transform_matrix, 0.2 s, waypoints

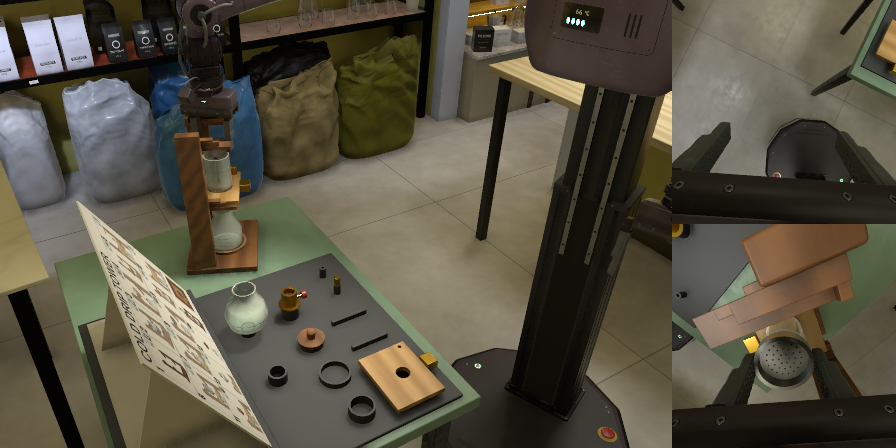R 388 -672 274, 0 0 -100, 47 -88 0, 58. L 255 198 255, 34 -1 -94, 0 -100 1, 110. Base. Camera 1144 289 866, -64 -53 -56, -63 77 0
right matrix: 0.884 0.468 -0.004 0.388 0.468 -0.884 -0.003 -0.672 -0.005 0.001 -1.000 0.274; gripper: 0.058
left matrix: 0.940 -0.004 0.341 0.255 -0.001 -1.000 -0.007 0.198 0.341 0.006 -0.940 0.255; gripper: 0.110
base: 0.000 0.000 0.000

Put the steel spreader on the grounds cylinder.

right matrix: 0.884 0.468 -0.004 0.388 0.468 -0.884 -0.003 -0.674 -0.005 0.001 -1.000 0.272; gripper: 0.051
left matrix: 0.940 -0.004 0.342 0.254 -0.001 -1.000 -0.008 0.198 0.342 0.007 -0.940 0.255
